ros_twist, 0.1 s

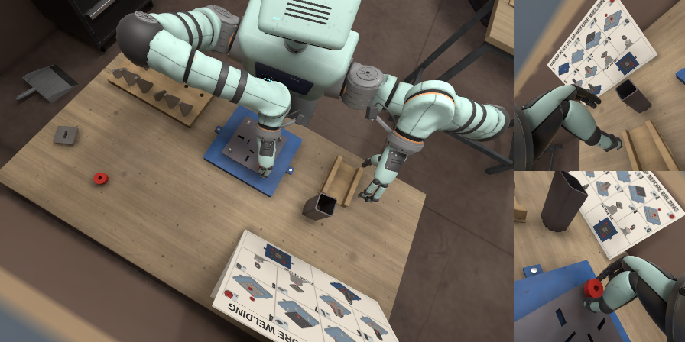R 462 40 61, 0 0 -100, 97 23 0, 23, tips 13 15 104, 13 65 106, 5 37 58. L 448 276 182, 0 0 -100, -99 -13 0, 68, tips 13 1 104, 17 -79 105, 3 -80 105. Base. Camera 696 20 690, -32 1 -95, -33 94 12

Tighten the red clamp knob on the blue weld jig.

right_twist: {linear: {x: 0.000, y: 0.000, z: 0.000}, angular: {x: 0.00, y: 0.00, z: 0.00}}
right_gripper: {position: 0.015}
right_thumb: {thumb_x: -0.064, thumb_y: 0.041, thumb_z: 0.000}
right_index: {index_x: 0.053, index_y: -0.043, index_z: 0.001}
right_middle: {middle_x: 0.000, middle_y: 0.000, middle_z: 0.000}
left_twist: {linear: {x: 0.000, y: 0.000, z: 0.000}, angular: {x: 0.00, y: 0.00, z: 0.00}}
left_gripper: {position: 0.068}
left_thumb: {thumb_x: 0.000, thumb_y: 0.000, thumb_z: 0.000}
left_index: {index_x: 0.000, index_y: 0.000, index_z: 0.000}
left_middle: {middle_x: 0.000, middle_y: 0.000, middle_z: 0.000}
cmd_vel: {linear: {x: 0.000, y: 0.000}, angular: {z: 0.00}}
